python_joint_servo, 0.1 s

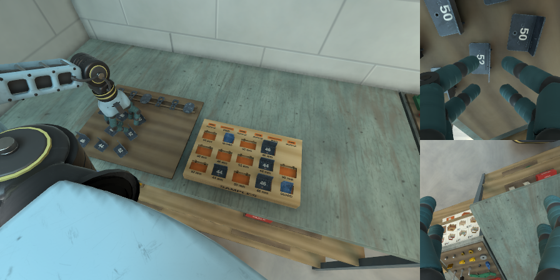R joints 104 90 -75 123 106 -114 -54, 332 -370 323, 0 0 -100, 0 100 0, 112, tips 19 -66 131, 19 66 131, -19 66 131, -19 -66 131. L joints 81 112 -104 111 -94 63 -11, 292 523 69, 8 -3 -100, 98 -19 8, 23, tips 18 20 131, 19 -19 131, -19 -19 131, -19 20 131. Torso joints 713. Base. Head 36 56. Camera 109 43 601, 45 33 -83, 59 -81 0
right.servo_j([1.808, 1.578, -1.310, 2.147, 1.857, -1.985, -0.941])
right.gripper.move(0.112)
right.move_thumb(0.019, -0.066, 0.131)
right.move_index(0.019, 0.066, 0.131)
right.move_middle(-0.019, 0.066, 0.131)
right.move_ring(-0.019, -0.066, 0.131)
left.servo_j([1.416, 1.953, -1.820, 1.943, -1.634, 1.104, -0.199])
left.gripper.move(0.023)
left.move_thumb(0.018, 0.020, 0.131)
left.move_index(0.019, -0.019, 0.131)
left.move_middle(-0.019, -0.019, 0.131)
left.move_ring(-0.019, 0.020, 0.131)
torso.move(0.713)
base.move(0.000, 0.000, 0.000)
head.move(0.628, 0.976)

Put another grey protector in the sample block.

left.servo_j([1.411, 1.950, -1.827, 1.939, -1.640, 1.091, -0.197])
left.move_middle(-0.019, -0.020, 0.131)
